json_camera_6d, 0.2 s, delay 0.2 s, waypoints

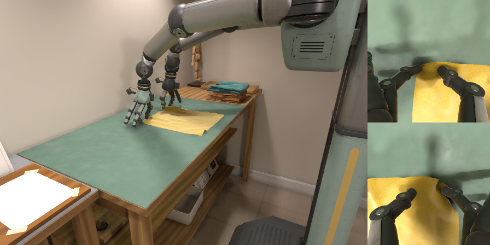R -92 -97 1224, -15 93 32, 49 -22 85, 42, tips 0 -31 145, 23 102 129, 0 29 147, -23 103 129. L -194 -22 1080, -9 90 42, 49 -33 81, 26, tips 0 24 144, 23 -95 136, 0 -19 145, -23 -95 135. Base. Camera 1207, -1 -93 -36
{"right": {"position": [-0.092, -0.097, 1.224], "rotation": [-0.862, -0.281, 0.421, 0.485, -0.218, 0.847], "gripper": 0.042, "thumb": [0.000, -0.031, 0.145], "index": [0.023, 0.102, 0.129], "middle": [0.000, 0.029, 0.147], "ring": [-0.023, 0.103, 0.129]}, "left": {"position": [-0.194, -0.022, 1.080], "rotation": [-0.868, -0.281, 0.410, 0.488, -0.325, 0.810], "gripper": 0.026, "thumb": [0.000, 0.024, 0.144], "index": [0.023, -0.095, 0.136], "middle": [0.000, -0.019, 0.145], "ring": [-0.023, -0.095, 0.135]}, "base": [0.000, 0.000, 0.000]}

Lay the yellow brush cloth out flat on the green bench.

{"right": {"position": [-0.092, -0.096, 1.222], "rotation": [-0.862, -0.279, 0.423, 0.485, -0.212, 0.849], "gripper": 0.043, "thumb": [0.000, -0.031, 0.145], "index": [0.023, 0.103, 0.129], "middle": [0.000, 0.029, 0.147], "ring": [-0.023, 0.103, 0.129]}, "left": {"position": [-0.194, -0.021, 1.080], "rotation": [-0.868, -0.280, 0.410, 0.488, -0.328, 0.809], "gripper": 0.031, "thumb": [0.000, 0.025, 0.145], "index": [0.023, -0.099, 0.132], "middle": [0.000, -0.023, 0.147], "ring": [-0.023, -0.099, 0.133]}, "base": [-0.001, 0.000, 0.000]}
